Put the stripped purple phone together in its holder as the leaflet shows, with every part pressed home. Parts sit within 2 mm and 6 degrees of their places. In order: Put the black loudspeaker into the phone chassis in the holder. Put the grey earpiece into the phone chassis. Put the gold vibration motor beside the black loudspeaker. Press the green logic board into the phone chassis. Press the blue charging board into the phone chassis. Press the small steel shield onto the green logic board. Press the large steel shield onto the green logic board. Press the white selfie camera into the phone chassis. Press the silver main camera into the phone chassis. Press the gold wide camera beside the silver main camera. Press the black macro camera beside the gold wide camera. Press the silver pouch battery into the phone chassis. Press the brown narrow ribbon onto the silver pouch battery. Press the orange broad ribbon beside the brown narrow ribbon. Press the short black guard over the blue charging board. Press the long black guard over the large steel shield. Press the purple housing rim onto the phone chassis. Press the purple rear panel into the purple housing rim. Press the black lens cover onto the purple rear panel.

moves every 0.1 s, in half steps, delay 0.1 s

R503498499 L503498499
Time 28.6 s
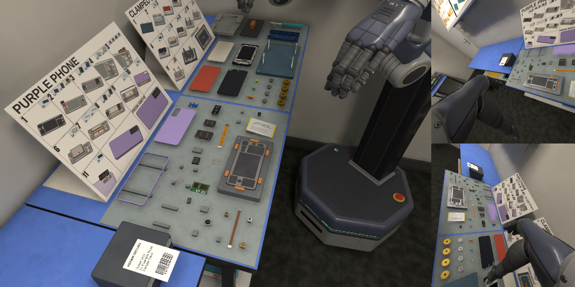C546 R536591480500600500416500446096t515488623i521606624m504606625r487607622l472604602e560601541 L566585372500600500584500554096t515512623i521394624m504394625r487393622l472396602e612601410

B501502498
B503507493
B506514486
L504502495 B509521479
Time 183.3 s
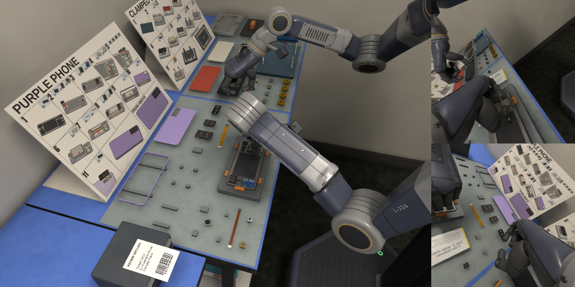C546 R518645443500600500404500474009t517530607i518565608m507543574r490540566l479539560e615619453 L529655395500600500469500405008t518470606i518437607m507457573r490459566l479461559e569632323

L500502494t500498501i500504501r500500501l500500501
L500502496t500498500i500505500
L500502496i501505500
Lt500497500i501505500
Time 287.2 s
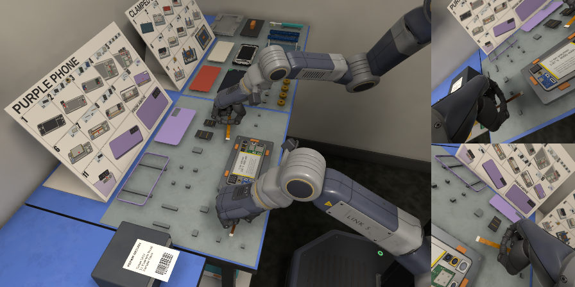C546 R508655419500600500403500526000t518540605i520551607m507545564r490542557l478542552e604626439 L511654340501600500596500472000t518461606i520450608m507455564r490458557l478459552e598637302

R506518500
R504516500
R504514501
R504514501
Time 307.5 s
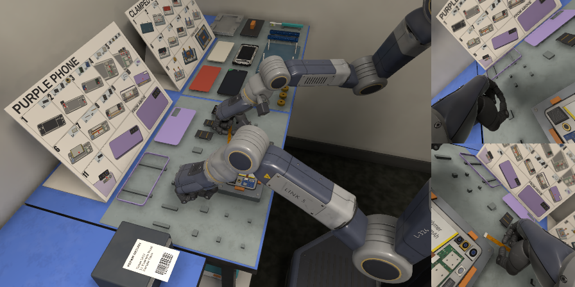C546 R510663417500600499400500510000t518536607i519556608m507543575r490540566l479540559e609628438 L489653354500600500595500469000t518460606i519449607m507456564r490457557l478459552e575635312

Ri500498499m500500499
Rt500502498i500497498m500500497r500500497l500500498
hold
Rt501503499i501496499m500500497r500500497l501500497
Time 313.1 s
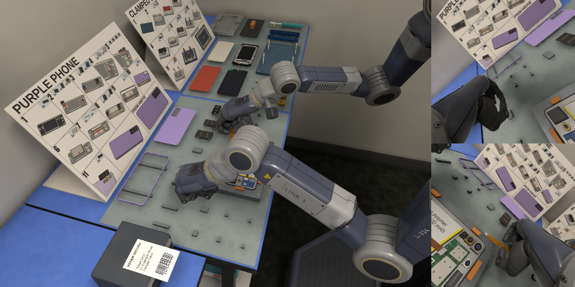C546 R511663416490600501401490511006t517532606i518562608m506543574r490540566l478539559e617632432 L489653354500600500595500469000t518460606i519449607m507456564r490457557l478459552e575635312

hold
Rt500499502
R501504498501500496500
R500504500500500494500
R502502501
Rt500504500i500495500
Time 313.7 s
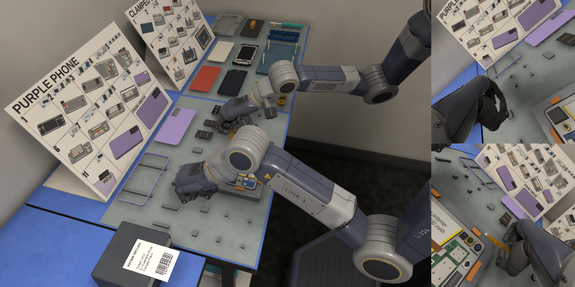C546 R511663416492600501401492511006t517532606i518562608m506543574r490540566l478539559e615631433 L489653354500600500595500469000t518460606i519449607m507456564r490457557l478459552e575635312

hold
Rt500504500i501495500
Ri501495500
R501500498i501495500
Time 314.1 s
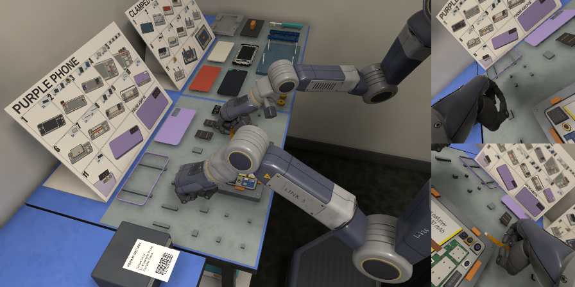C546 R512663416493600501401493511000t517536606i518558608m506543574r490540566l478539559e615631433 L489653354500600500595500469000t518460606i519449607m507456564r490457557l478459552e575635312

Rt500501500i500497500
Rt500499499i500499499
R503502499m500500497r500500498l501500498
Rt500501499i500497499r500500497
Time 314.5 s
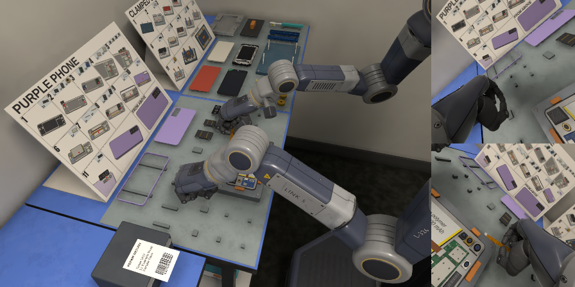C546 R511663416493600501401493511000t517536606i519555608m506543574r490540566l478539559e615631433 L489653354500600500595500469000t518460606i519449607m507456564r490457557l478459552e575635312

Rm500500497l501500497
R503502499m500500497r500500497
Rr500501498l500501498
hold
Rm500500499
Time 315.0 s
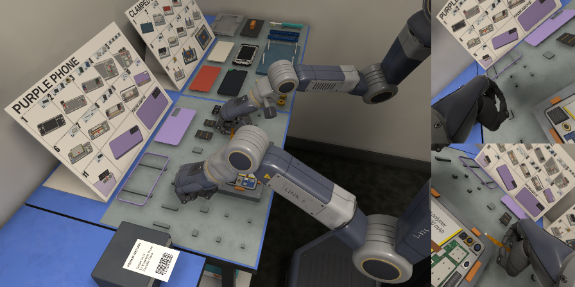C546 R511663416493600501401493511000t517535606i519555608m507544569r490541561l479540555e615631433 L489653354500600500595500469000t518460606i519449607m507456564r490457557l478459552e575635312

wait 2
R503500499
hold
R501498498
R501496498
R501494498
R500492500t501502500r500500499
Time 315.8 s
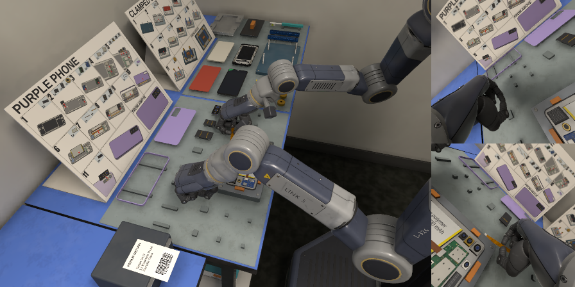C546 R511663416493600501401493511000t517536606i519554608m507544568r490541561l479540555e615631433 L489653354500600500595500469000t518460606i519449607m507456564r490457557l478459552e575635312

R500490500
R500492500i500498499
R503494499t500502499
hold
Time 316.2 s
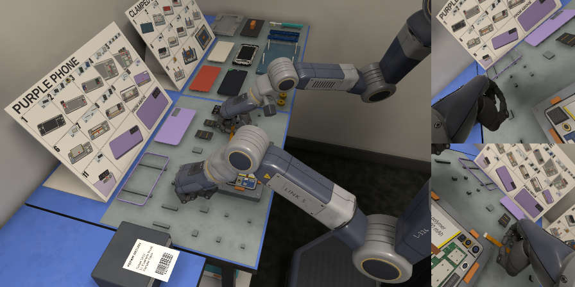C546 R511661416493600501401493511000t518536606i519554608m507544568r490541561l479540555e614631434 L489653354500600500595500469000t518460606i519449607m507456564r490457557l478459552e575635312

hold
hold
hold
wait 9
R500486500
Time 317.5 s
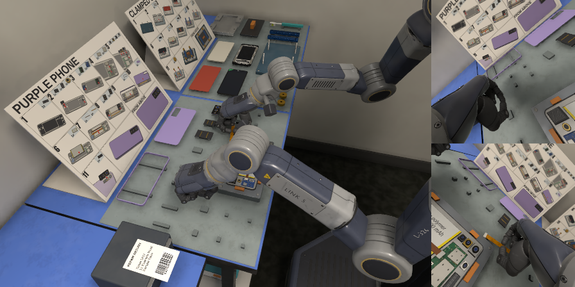C546 R511661416493600501401493511000t518536606i519554608m507544568r490541561l479540555e614631434 L489653354500600500595500469000t518460606i519449607m507456564r490457557l478459552e575635312

R498474499500502500500
R500472494500504500500
R507476488500504500500
R513484475500504500500
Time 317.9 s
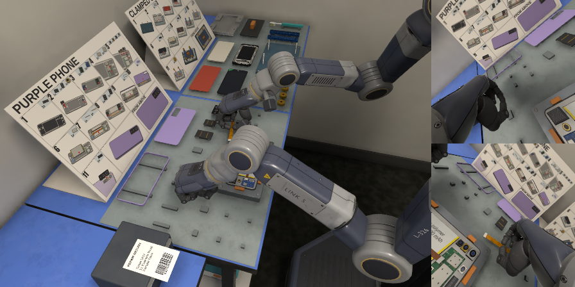C546 R511656416493600501401493513000t518536606i519554608m507544568r490541561l479540555e612630435 L489653354500600500595500469000t518460606i519449607m507456564r490457557l478459552e575635312

R518490462500506500500
R520494456500506500500
R519498454500506500500
R519500454500506500500
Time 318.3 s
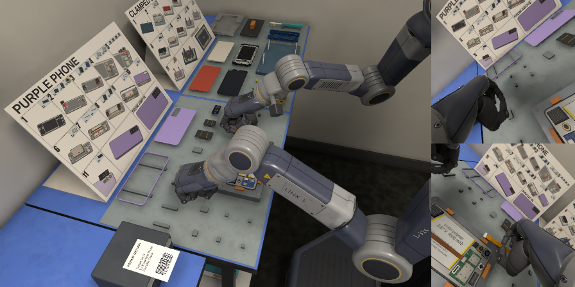C546 R515654408493600501402493517000t518536606i519554608m507544568r490541561l479540555e613632431 L489653354500600500595500469000t518460606i519449607m507456564r490457557l478459552e575635312

R518502451501506498500e493502489
R518502451501506498500
R517500453500506500500
R517498455
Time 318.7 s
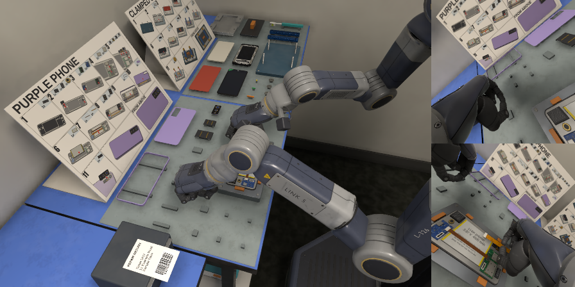C546 R518655397494600502403494522000t518536606i519554608m507544568r490541561l479540555e612633428 L489653354500600500595500469000t518460606i519449607m507456564r490457557l478459552e575635312

R516498457500504500500
R515500459500504500500
R515502459500504500500
R516502463
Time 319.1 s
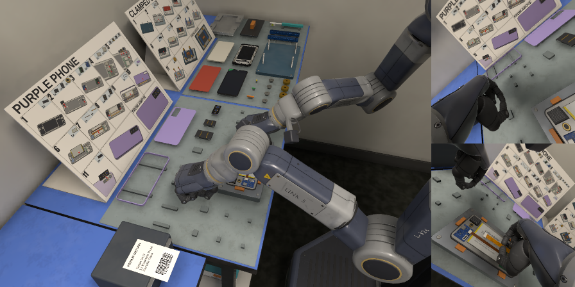C546 R522655388493600502403493525000t518536606i519554608m507544568r490541561l479540555e610633425 L489653354500600500595500469000t518460606i519449607m507456564r490457557l478459552e575635312

R514504467500502500500
R513504471e485498499
R511504476
R507502488
